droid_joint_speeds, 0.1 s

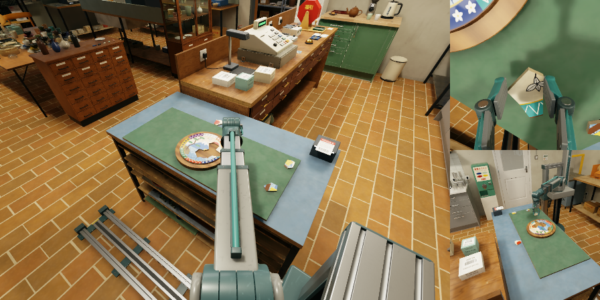R joints 54 90 62 62 0 -90 -14, 388 -475 871, 0 0 -100, -65 -76 0, 44. Torso joints 605. Base. Camera 4 103 1601, 43 -60 -68, -81 -59 0

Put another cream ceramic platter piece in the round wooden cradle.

[-0.22, 0.00, 0.101, 0.101, -0.01, -0.01, -0.63, 0.60, 0.000, 0.000, 0.000, 0.00]
